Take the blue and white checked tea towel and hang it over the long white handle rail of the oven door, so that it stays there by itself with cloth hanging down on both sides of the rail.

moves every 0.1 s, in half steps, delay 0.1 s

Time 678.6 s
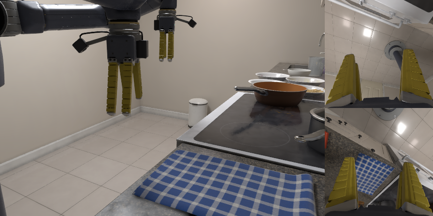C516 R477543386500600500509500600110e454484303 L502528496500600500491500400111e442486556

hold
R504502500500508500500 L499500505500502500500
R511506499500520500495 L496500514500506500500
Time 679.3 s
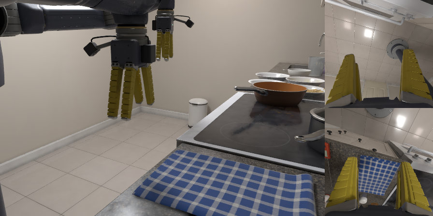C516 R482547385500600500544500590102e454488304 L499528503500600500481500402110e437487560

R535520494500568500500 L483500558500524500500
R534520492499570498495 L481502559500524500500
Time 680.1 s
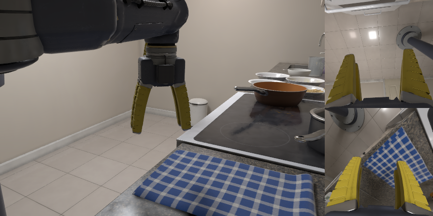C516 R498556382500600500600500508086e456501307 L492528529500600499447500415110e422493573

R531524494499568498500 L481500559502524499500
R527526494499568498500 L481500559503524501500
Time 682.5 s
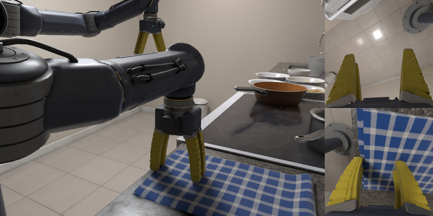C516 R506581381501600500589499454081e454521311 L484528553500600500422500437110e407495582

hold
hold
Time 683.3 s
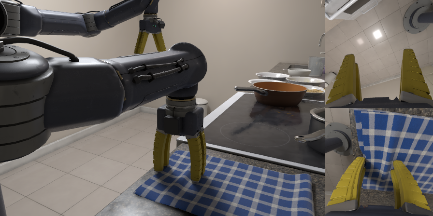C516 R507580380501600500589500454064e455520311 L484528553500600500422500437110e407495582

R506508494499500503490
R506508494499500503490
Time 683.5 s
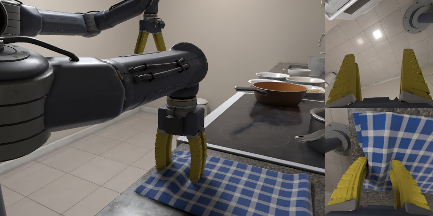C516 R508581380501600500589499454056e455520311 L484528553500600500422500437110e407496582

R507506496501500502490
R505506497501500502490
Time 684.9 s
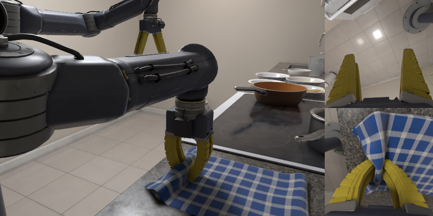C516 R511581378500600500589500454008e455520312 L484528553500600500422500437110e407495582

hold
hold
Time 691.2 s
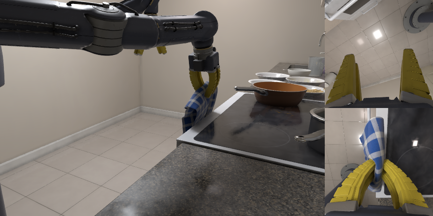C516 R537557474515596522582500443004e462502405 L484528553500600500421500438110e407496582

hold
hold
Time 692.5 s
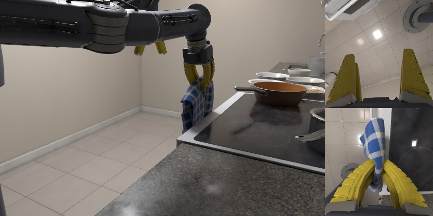C516 R530549478517596520582497443004e464500401 L484528553500600500421500438110e407496582

R438464540497500499500e503476494
R440494536496500498500e502490496
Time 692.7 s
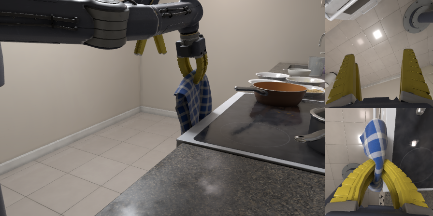C516 R524545483518596520582496443004e464498401 L484528553500600500421500438110e407496582

R452522530496500498500
R480548514499500498500
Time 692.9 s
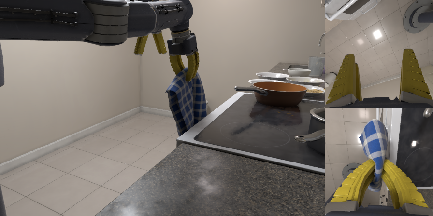C516 R518547486520596518582494443004e464498401 L484528553500600500421500438110e407496582

R509558495499500498500
R535548477498502497500
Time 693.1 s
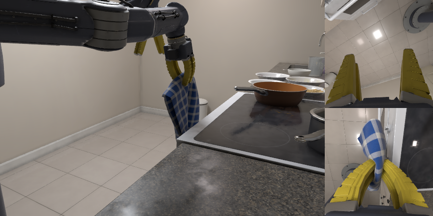C516 R519553486520596518582493443004e464502401 L484528553500600500421500438110e407496582

R552530470498500497500
R559514466498500497500
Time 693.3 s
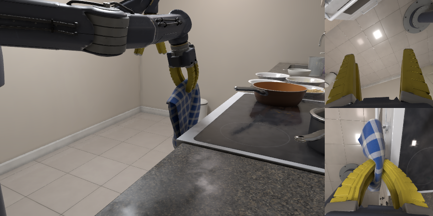C516 R524556483522596517581492443004e464503401 L484528553500600500421500438110e407496582

R559508466
R550504471498500497500
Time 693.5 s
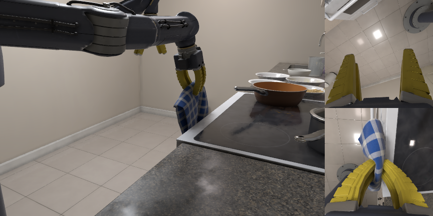C516 R531557479522596516581491443004e463503403 L484528553500600500421500438110e407496582

R538504478
R523502487
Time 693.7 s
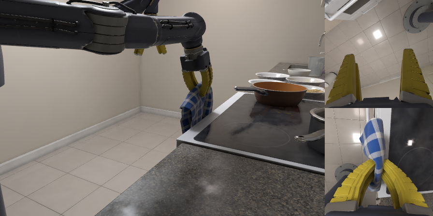C516 R535558477523596516582490443004e463502404 L484528553500600500421500438110e407496582

hold
hold
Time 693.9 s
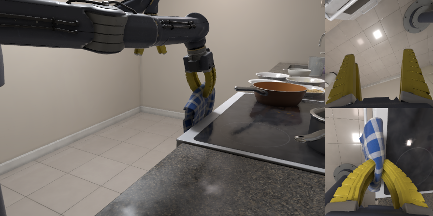C516 R536558476523596516582490443004e462502405 L484528553500600500421500438110e407496582

hold
hold
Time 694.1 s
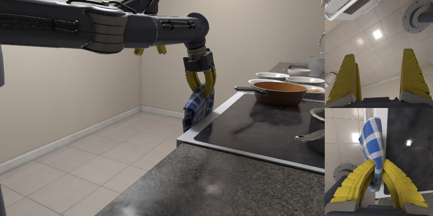C516 R536558476523596515581489443004e462502404 L484528553500600500421500438110e407496582

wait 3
L506514490495498496496
L511532480490496490487
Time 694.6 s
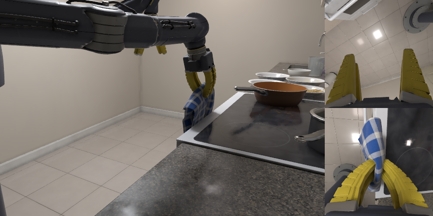C516 R536558476523596515581489443004e462502404 L485529553501600500422500438110e407496582

L518554467485494481500
L524568457479492475477
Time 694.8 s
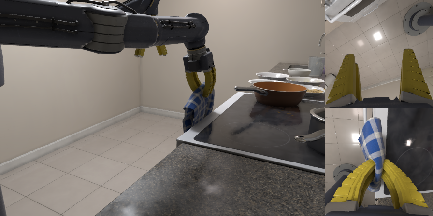C516 R536558476523596515581489443004e462502404 L486533550505600495423501437110e405501582

L526574453475492473500
L528576452474492471474
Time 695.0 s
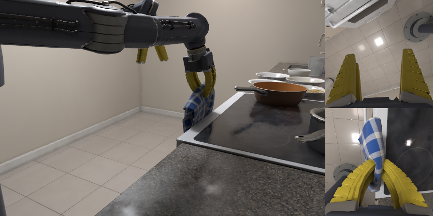C516 R536558476523596515581489443004e463502404 L489541545514598488425503434099e402506583

L527578450475490468500
L529578449475490468488
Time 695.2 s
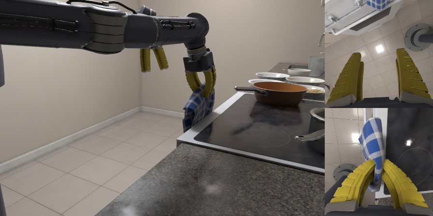C516 R536558476523596515581489443004e463502404 L492549540524595480427504431079e398511584

L529576449475492468500
L529576449473492469487
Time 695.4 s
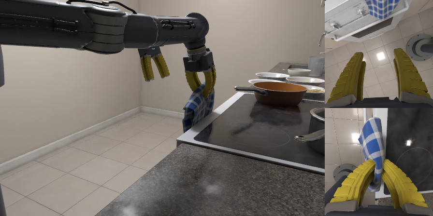C516 R536558476523596515581489443004e463502404 L495557535535590473430506428069e394516584

L527576450473492469500
L527578450473490469487
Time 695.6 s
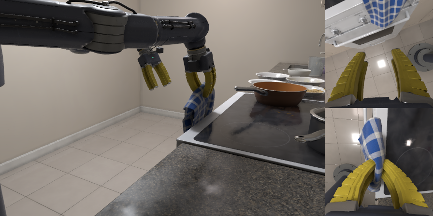C516 R536558476523596515581489443004e463502404 L497565529545583466433506426060e391521584

L528578447475490468500
L528576447475490468486
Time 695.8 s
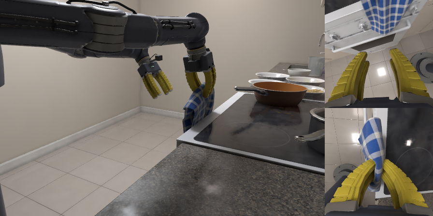C516 R536558476523596515581489443004e463502404 L500573524554574460436506423050e389527582

L529574446475490468500
L532572447473490469487
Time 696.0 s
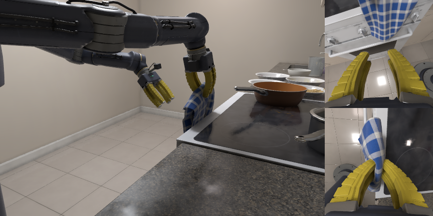C516 R536558476523596515581489443004e463502404 L503581519563564456439506421041e388536579

L536570442473490469500
L540562445476490470487e498604439
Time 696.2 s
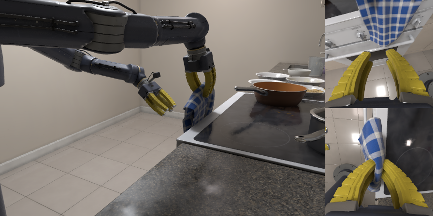C516 R536558476523596515581489443004e463502404 L507588513571552453442504418032e387546574

L533548453482492476500e503582445
L528536464485494481500e508556458
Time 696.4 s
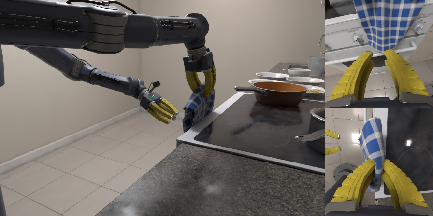C516 R536558476523596515581489443004e463502404 L511594507577541451445503416023e388555569

L525528467487494485500e519528473
L525528467487494485494e542494490
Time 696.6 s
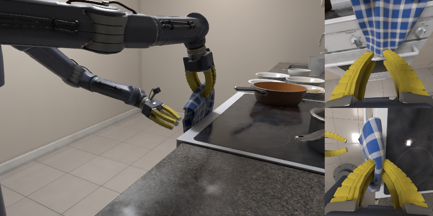C516 R536558476523596515581489443004e462502404 L514598504580534451447502415022e390558566

L531526469489494485500e561478493
L538522469490496487500e561490481
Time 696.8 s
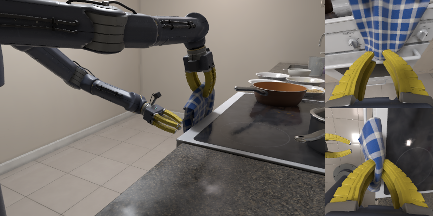C516 R536558476523596515581489443004e462502404 L516601500583527451449501414018e396555565

L543518466493498492500e551508468
L546512467e544516464
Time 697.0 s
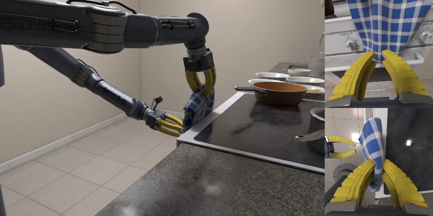C516 R536558476523596515581489443004e462502405 L520603496584522451450500414018e402556562

L548506470e540512466
L546502471e541508467
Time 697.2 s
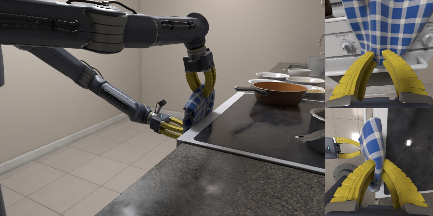C516 R536558476523596515581489443004e462502405 L525604493585521451450500414018e407557558

L543502475e539504471
L536504479e533504474
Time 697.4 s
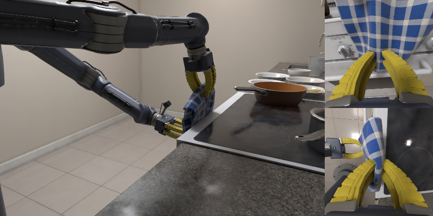C516 R536558476523596515581489443004e462502404 L530604490584521451450500414018e411557555

L523502487e521502484
Le506502494
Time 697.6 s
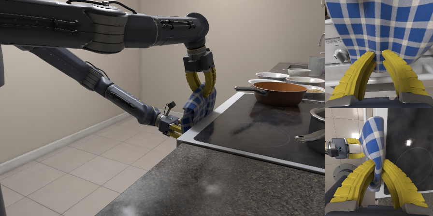C516 R536558476523596515581489443004e462502404 L534604488584521451450500414018e414557553

L501500502
hold
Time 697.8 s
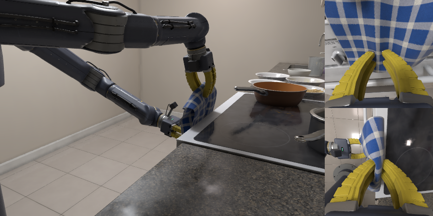C516 R536558476523596515581489443004e462502404 L534604488585521451450500414018e414557553

hold
hold
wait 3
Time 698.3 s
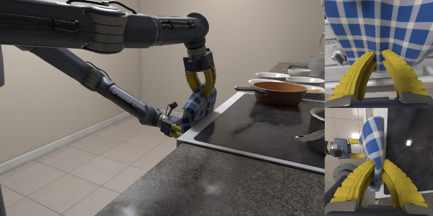C516 R536558476523596515581489443004e462502404 L534604488585521451450500413018e414557553

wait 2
R498518501 L503518498
R497536502501502502500 L507538496
